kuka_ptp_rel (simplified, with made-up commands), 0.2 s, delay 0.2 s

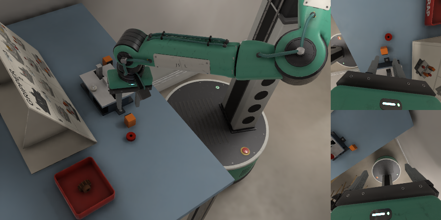R joints 19 7 -33 104 18 -115 38, 494 -80 217, 0 0 -100, 0 -100 0, 110. L joints 32 45 -57 85 53 -75 -57, 547 340 94, 0 0 -100, 100 -1 0, 40. Torso joints 945. Base. Camera 691 951 889, -24 -57 -79, -96 24 12

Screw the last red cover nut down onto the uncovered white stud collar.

L: PTP_REL {A1 -0.96, A2 -0.80, A3 0.97, A4 -3.54, A5 -0.27, A6 1.84, A7 3.07}
